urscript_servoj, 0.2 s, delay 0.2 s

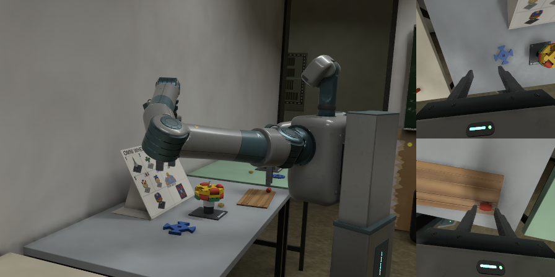R joints 100 63 -107 119 -90 81 -151, 512 -353 63, 0 0 -100, 44 -90 0, 52. L joints 115 80 -87 124 -70 110 -112, 400 443 263, 0 0 -100, 34 -94 0, 75. Torso joints 655. Base. Camera -627 1360 540, 67 -73 -13, -73 -68 4
servoj([1.7404, 1.0974, -1.8689, 2.0694, -1.5775, 1.4050, -2.6402]) # right
rq_move(151) # right
servoj([2.0158, 1.3971, -1.5224, 2.1723, -1.2179, 1.9174, -1.9497]) # left
rq_move(106) # left
set_torso([0.655])
set_base([0.000, 0.000, 0.0000])

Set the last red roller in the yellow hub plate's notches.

servoj([1.7114, 1.0978, -1.8774, 2.0680, -1.6059, 1.3813, -2.6373]) # right
set_base([0.000, 0.000, -0.0004])
